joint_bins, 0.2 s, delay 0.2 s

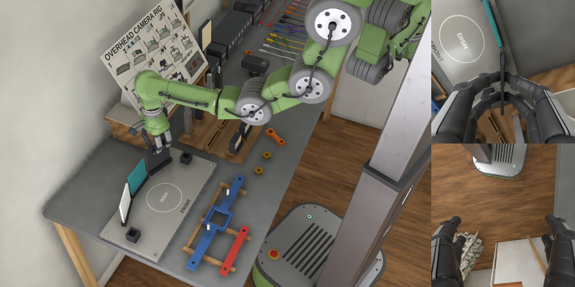R joints 89 -54 43 115 133 129 35, 84 -368 192, 0 0 -100, 98 17 0, 126, tips 18 -74 147, 18 74 147, -18 74 147, -18 -74 147. L joints 25 6 28 57 144 111 -64, 491 386 115, 0 0 -100, 100 -5 0, 0, tips 18 6 146, 18 -9 146, -18 -8 145, -18 7 146. Torso joints 842. Base. Camera -277 937 1133, 46 -50 -73, -73 -69 0

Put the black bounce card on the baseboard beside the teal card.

128 128 128 128 128 128 128 255 128 128 128 128 128 128 128 128 128 128 128 128 128 129 126 127 130 125 129 0 128 128 128 128 128 128 128 128 128 128 128 128 128 128 128 128
